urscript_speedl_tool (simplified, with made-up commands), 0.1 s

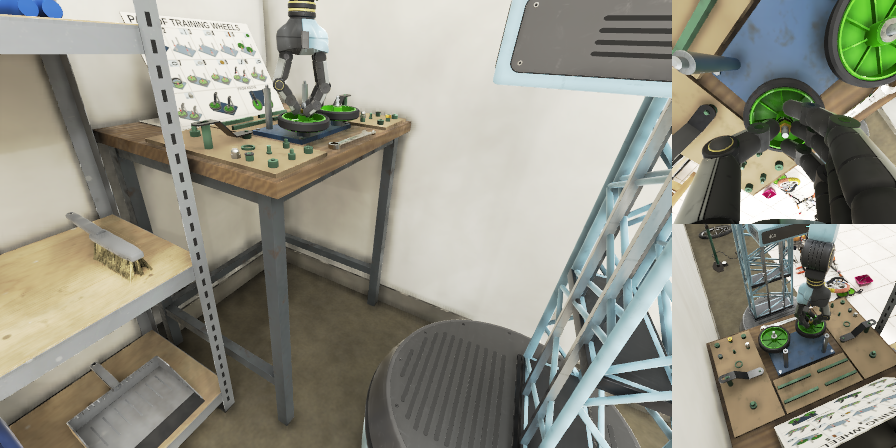R -74 128 810, 0 100 0, 98 0 19, 13, tips 0 -18 175, 30 7 177, 0 18 178, -30 6 176. Base. Camera 1012, 2 49 87, 100 -3 0

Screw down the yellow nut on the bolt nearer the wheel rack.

speedl(in_tool([0.000, 0.000, 0.000, 0.00, 0.00, 0.00]), a=5)
rq_move(255)
set_thumb([0.000, -0.010, 0.002])
set_index([0.000, 0.000, 0.000])
set_middle([0.000, 0.014, 0.004])
set_ring([0.000, 0.000, 0.000])
set_base([0.000, 0.000, 0.00])
